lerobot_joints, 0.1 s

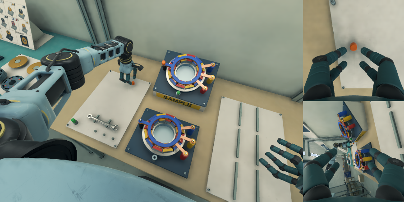R joints 12 104 -66 117 -150 -46 26, 365 -288 1065, 54 80 -26, -14 -22 -97, 69, tips 19 -43 131, 19 43 131, -19 42 131, -19 -42 131. L joints 68 34 -84 42 82 -72 8, 586 352 921, 0 0 -100, -100 1 0, 29, tips 19 23 131, 19 -23 131, -19 -23 131, -19 23 131. Torso joints 841. Base. Camera 119 26 1529, 51 21 -83, 38 -93 0
{"right_j1.pos": 12.3, "right_j2.pos": 104.1, "right_j3.pos": -66.2, "right_j4.pos": 116.6, "right_j5.pos": -149.9, "right_j6.pos": -46.3, "right_j7.pos": 26.4, "right_grip.pos": 62, "right_thumb_x.pos": 18.6, "right_thumb_y.pos": -42.9, "right_thumb_z.pos": 130.7, "right_index_x.pos": 18.6, "right_index_y.pos": 42.5, "right_index_z.pos": 130.9, "right_middle_x.pos": -18.6, "right_middle_y.pos": 42.5, "right_middle_z.pos": 131.1, "right_ring_x.pos": -18.6, "right_ring_y.pos": -42.4, "right_ring_z.pos": 130.9, "left_j1.pos": 67.6, "left_j2.pos": 34.0, "left_j3.pos": -83.9, "left_j4.pos": 42.2, "left_j5.pos": 82.0, "left_j6.pos": -72.1, "left_j7.pos": 8.1, "left_grip.pos": 26, "left_thumb_x.pos": 18.5, "left_thumb_y.pos": 23.0, "left_thumb_z.pos": 131.1, "left_index_x.pos": 18.6, "left_index_y.pos": -22.7, "left_index_z.pos": 131.3, "left_middle_x.pos": -18.6, "left_middle_y.pos": -22.9, "left_middle_z.pos": 131.0, "left_ring_x.pos": -18.6, "left_ring_y.pos": 22.6, "left_ring_z.pos": 130.8, "t1.pos": 841.0, "forward.pos": 0.0, "left.pos": 0.0, "turn_left.pos": 0.0}

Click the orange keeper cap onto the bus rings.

{"right_j1.pos": 12.3, "right_j2.pos": 104.1, "right_j3.pos": -66.2, "right_j4.pos": 116.6, "right_j5.pos": -150.0, "right_j6.pos": -46.4, "right_j7.pos": 26.3, "right_grip.pos": 62, "right_thumb_x.pos": 18.6, "right_thumb_y.pos": -42.6, "right_thumb_z.pos": 130.7, "right_index_x.pos": 18.6, "right_index_y.pos": 42.5, "right_index_z.pos": 130.9, "right_middle_x.pos": -18.6, "right_middle_y.pos": 42.5, "right_middle_z.pos": 131.1, "right_ring_x.pos": -18.6, "right_ring_y.pos": -42.8, "right_ring_z.pos": 130.9, "left_j1.pos": 66.7, "left_j2.pos": 32.7, "left_j3.pos": -83.7, "left_j4.pos": 39.8, "left_j5.pos": 82.0, "left_j6.pos": -70.9, "left_j7.pos": 6.9, "left_grip.pos": 24, "left_thumb_x.pos": 18.5, "left_thumb_y.pos": 22.2, "left_thumb_z.pos": 131.0, "left_index_x.pos": 18.6, "left_index_y.pos": -21.2, "left_index_z.pos": 131.3, "left_middle_x.pos": -18.6, "left_middle_y.pos": -22.3, "left_middle_z.pos": 131.0, "left_ring_x.pos": -18.6, "left_ring_y.pos": 21.6, "left_ring_z.pos": 130.8, "t1.pos": 841.0, "forward.pos": 0.0, "left.pos": 0.1, "turn_left.pos": 0.0}
